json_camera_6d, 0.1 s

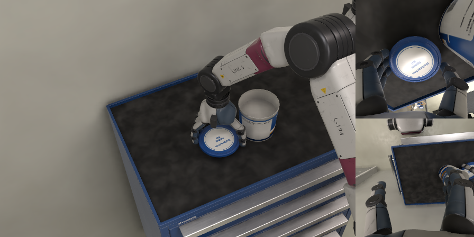R 420 -138 1063, 9 66 75, -92 34 -20, 126, tips 0 -75 145, 23 74 147, 0 74 147, -23 74 147. L 114 51 1212, 9 66 75, 95 17 -26, 114, tips 0 67 145, 23 -61 147, 0 -65 147, -23 -61 147. Camera 982, -9 -66 -75
{"right": {"position": [0.420, -0.138, 1.063], "rotation": [0.389, 0.666, -0.636, -0.917, 0.345, -0.200], "gripper": 0.126, "thumb": [0.000, -0.075, 0.145], "index": [0.023, 0.074, 0.147], "middle": [0.000, 0.074, 0.147], "ring": [-0.023, 0.074, 0.147]}, "left": {"position": [0.114, 0.051, 1.212], "rotation": [0.299, -0.732, 0.612, 0.950, 0.170, -0.261], "gripper": 0.114, "thumb": [0.000, 0.067, 0.145], "index": [0.023, -0.061, 0.147], "middle": [0.000, -0.065, 0.147], "ring": [-0.023, -0.061, 0.147]}}

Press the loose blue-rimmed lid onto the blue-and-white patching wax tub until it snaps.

{"right": {"position": [0.420, -0.138, 1.063], "rotation": [0.389, 0.666, -0.636, -0.917, 0.345, -0.200], "gripper": 0.126, "thumb": [0.000, -0.075, 0.145], "index": [0.023, 0.074, 0.147], "middle": [0.000, 0.074, 0.147], "ring": [-0.023, 0.074, 0.147]}, "left": {"position": [0.106, 0.030, 1.186], "rotation": [0.299, -0.731, 0.613, 0.950, 0.169, -0.262], "gripper": 0.099, "thumb": [0.000, 0.061, 0.147], "index": [0.023, -0.058, 0.148], "middle": [0.000, -0.059, 0.148], "ring": [-0.023, -0.059, 0.148]}}
